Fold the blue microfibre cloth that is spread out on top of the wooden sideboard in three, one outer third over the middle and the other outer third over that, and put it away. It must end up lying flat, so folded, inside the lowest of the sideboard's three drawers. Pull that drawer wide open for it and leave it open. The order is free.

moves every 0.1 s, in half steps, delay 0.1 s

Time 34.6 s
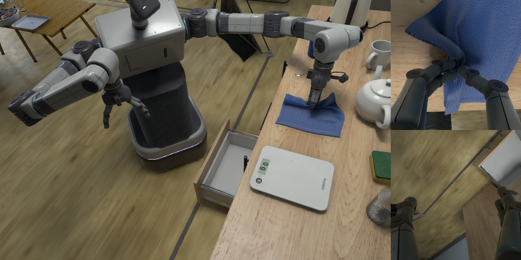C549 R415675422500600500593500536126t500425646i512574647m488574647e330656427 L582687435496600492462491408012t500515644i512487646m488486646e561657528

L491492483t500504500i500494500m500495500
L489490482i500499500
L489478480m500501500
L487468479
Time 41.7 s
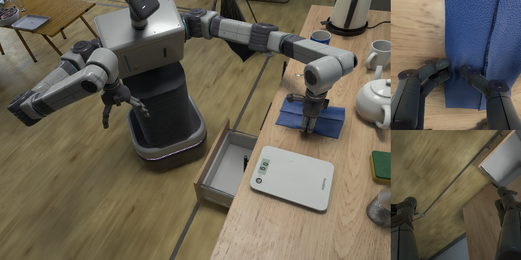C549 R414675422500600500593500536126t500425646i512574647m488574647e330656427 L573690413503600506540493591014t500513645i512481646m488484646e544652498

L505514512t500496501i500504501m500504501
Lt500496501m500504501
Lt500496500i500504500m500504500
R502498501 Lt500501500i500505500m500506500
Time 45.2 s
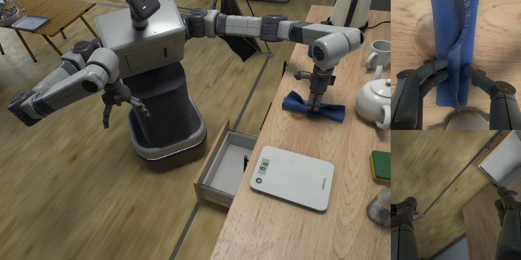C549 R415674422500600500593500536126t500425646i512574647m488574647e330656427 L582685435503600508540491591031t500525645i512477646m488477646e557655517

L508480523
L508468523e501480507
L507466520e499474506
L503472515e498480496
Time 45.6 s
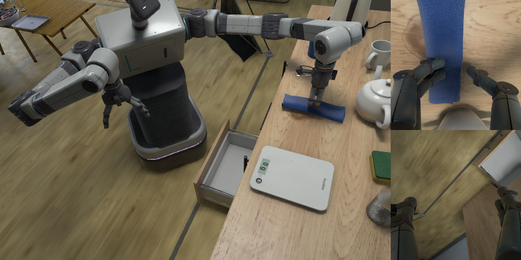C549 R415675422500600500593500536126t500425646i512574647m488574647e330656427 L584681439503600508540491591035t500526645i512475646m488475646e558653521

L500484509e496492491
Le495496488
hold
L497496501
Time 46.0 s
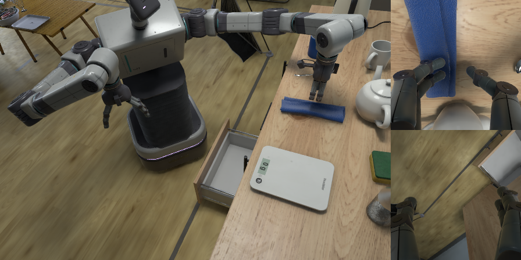C549 R415675422500600500593500536126t500425646i512574647m488574647e330656427 L585678440503600508540491591034t500526645i512475646m488475646e558650522

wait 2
L498496499
L497496498
L497496498
L497496501
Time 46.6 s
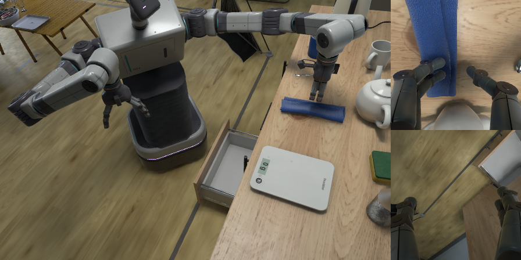C549 R415675422500600500593500536126t500425646i512574647m488574647e330656427 L585678440503600508540491591034t500526645i512475646m488475646e558650522

hold
hold
L492492502500512500500t500505500i500495500m500495500
L483486502501528498500t500511500i500490500m500489500
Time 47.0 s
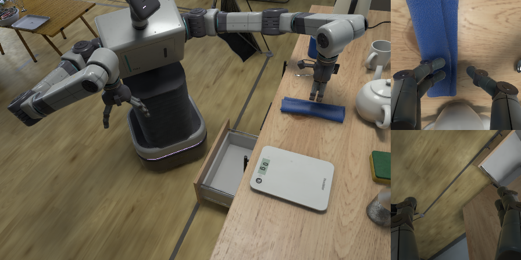C549 R415675422500600500593500536126t500425646i512574647m488574647e330656427 L585678440503600508540491591034t500526645i512475646m488475646e558650521

L474480501502548497500t500514500i500487500m500487500e497484501
L467474502502564497500t500510500e498474503
L462470502502572497500e499476506
L461474501502572497500e499486506
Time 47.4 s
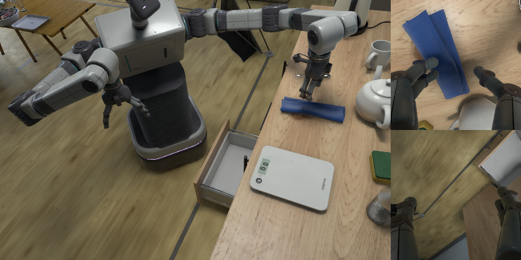C549 R415674422500600500593500536126t500425646i512574647m488574647e330656427 L580674440508599507571489569059t500539645i512463646m488463646e558647523

L461480501504572498500
L461478501502576497500
L461482503502576497500
L463486504501572498500
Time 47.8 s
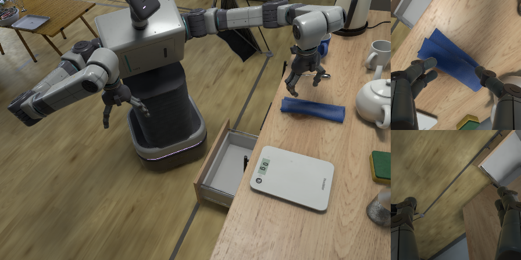C549 R415675422500600500593500536126t500425646i512574647m488574647e330656427 L572670440514599503596486522061t500540645i512462646m488462646e559645526

L462490502499572497500
L464490503500570496500
L471492502500556496500
L480492503501538498500
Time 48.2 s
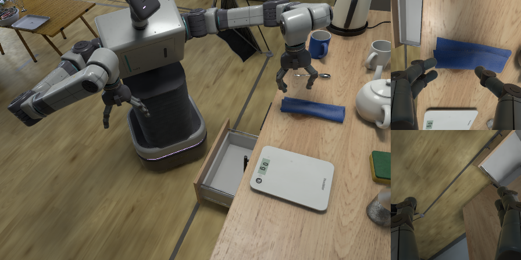C549 R415675422500600500593500536126t500425646i512574647m488574647e330656427 L565668440516599495594483472061t500540645i512461646m488462646e560645530

L490496501500518500500
L495496502
hold
L497496501500500500500
L499496502
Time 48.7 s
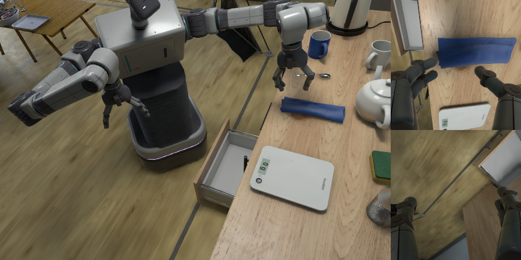C549 R415675422500600500593500536126t500425646i512574647m488574647e330656427 L563668439516598493590483461061t500540645i512461646m488462646e561646531

hold
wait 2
L495510502
L492526502500498500500
L489550503500494500500
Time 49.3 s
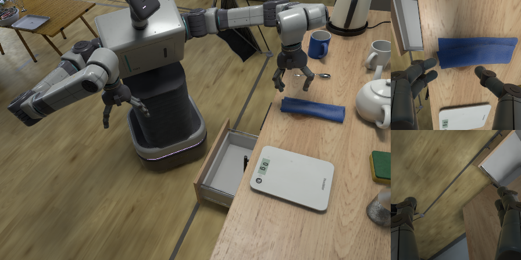C549 R415675422500600500593500536126t500425646i512574647m488574647e330656427 L563670440516598493590483461061t500540645i512461646m488462646e561646531

L487564502500492500500e504518505
L488564500500494500500
L490552501
L495540502
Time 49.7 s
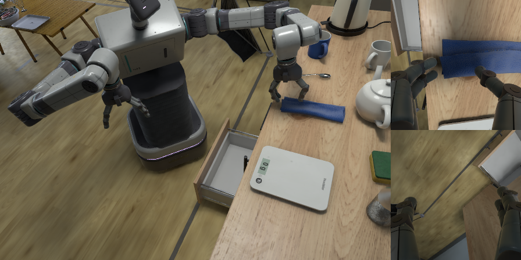C549 R415675422500600500593500536126t500425646i512574647m488574647e330656427 L561683439516598494592483465061t500540645i512461646m488462646e562650533

L496530502
L497518501
L499510502
L499508502m500499501
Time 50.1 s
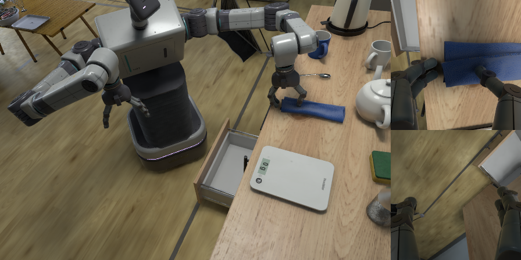C549 R415674422500600500593500536126t500425646i512574647m488574647e330656427 L560688440516599494592483465061t500540645i512462646m488462646e563652535

Li500498501m500498501
Lm500497501
hold
Lt500497500i500502501m500502501
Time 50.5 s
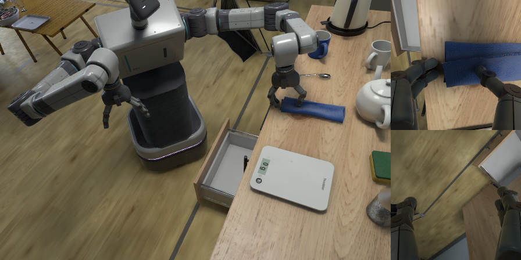C549 R415675422500600500593500536126t500425646i512574647m488574647e330656427 L560688440515599494592484465060t500540645i512463646m488463646e563652535

L503506499t500495500i500504501m500504501
L505506498i500505501m500505501
L508506498499498497500t500495500
L507506499t500495500i500505500m500505500
L507506499t500495500i500505500m500505500
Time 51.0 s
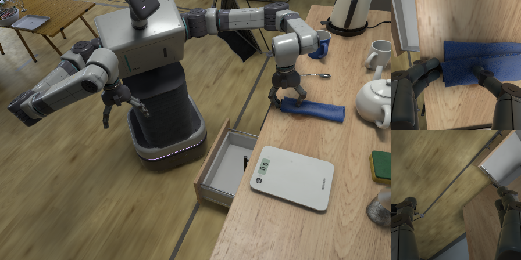C549 R415675422500600500593500536126t500425646i512574647m488574647e330656427 L561688439515599494592484465053t500536645i512466646m488466646e562652534

L507504499t500495500m500505500
L507504499t500495500i500504500m500505500
L507504499t500495500i500504500
L507502499t500495500i500504501m500504501
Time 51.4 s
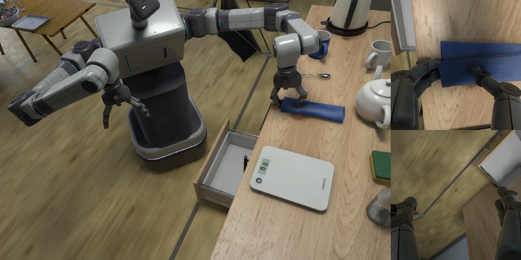C549 R415675422500600500593500536126t500425646i512574647m488574647e330656427 L562689439515599494592484465044t500530646i512469646m488470646e562652534

L507502499t500495500i500504501m500504501
L505502498t500495500i500504501m500504501
L505502498t500495500i500505500m500505500
L505502498t500495500i500505500m500506500
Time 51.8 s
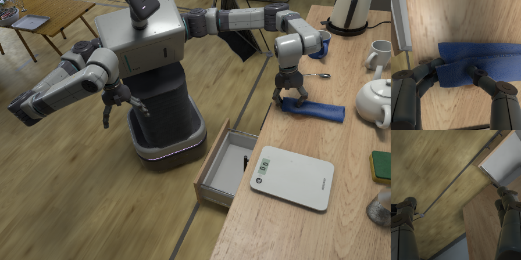C549 R415675422500600500593500536126t500425646i512574647m488574647e330656427 L563689439516599494592483465035t500525646i512473647m488474647e562652534

L506502501t500495500i500505500m500506500
L504500500t500495500i500505500m500505500
L504500500t500494500i500505500m500505500
Lt500494500i500505500m500506500
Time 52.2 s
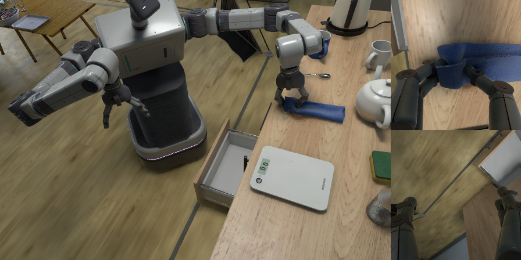C549 R415675422500600500593500536126t500425646i512574647m488574647e330656427 L564689438516599494592483465024t500520646i512478647m488480647e562652534

Lt500494500i500505500
Lt500494500i500505500m500506500
L499500502t500499499i500505500m500506499
Li500505500m500506499
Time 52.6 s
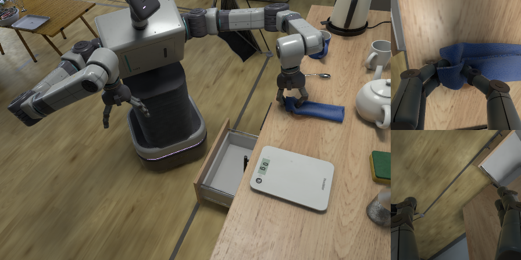C549 R415674422500600500593500536126t500425646i512574647m488574647e330656427 L565689438516598494592483466015t500516646i512483647m488485647e562652534

L499498502i500506500m500507499
L502488501i500506500
R499498502 L505474498i500506500m500506500
L509452496i500506500m500506500
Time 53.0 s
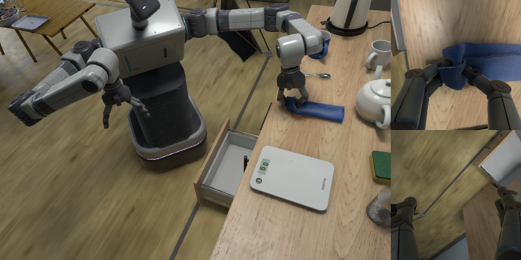C549 R415675422500600500593500536126t500425646i512574647m488574647e330656427 L565688438516598494592483465012t500517646i512488647m488490647e562652534

L511432497t500499500i500507499m500506499
L508420498i500508499m500507499
L500416500i500508499m500508499
L487412506t500497499i500503499m500503499
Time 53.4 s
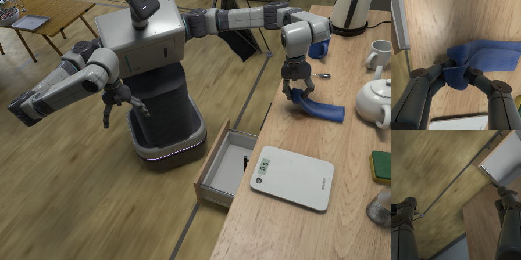C549 R415674422500600500593500536126t500425646i512574647m488574647e330656427 L567676437516599494592483465009t500519646i512493648m488493648e561648530

L473410510t500485495i500510495m500510495e485452482
L467410513t500474489i500518490m500518490e483440490
Re502496501 L464414514t500468484i500523487m500523487e480442491
L470432513t500471484
